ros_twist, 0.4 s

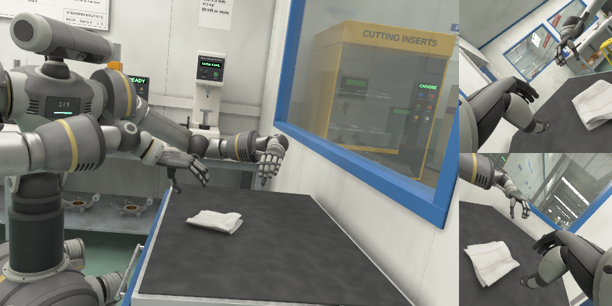R 570 168 132, 18 40 -90, 59 68 42, 53, tips 12 7 104, 18 72 105, 3 72 105, -11 72 102, -23 74 92. L 626 406 133, 27 -55 -79, -35 71 -61, 44, tips 13 -11 104, 18 -68 105, 4 -68 105, -10 -68 102, -23 -69 92. Camera 1139 -380 383, -63 75 -20, 75 65 12

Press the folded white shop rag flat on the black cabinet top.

finished: true
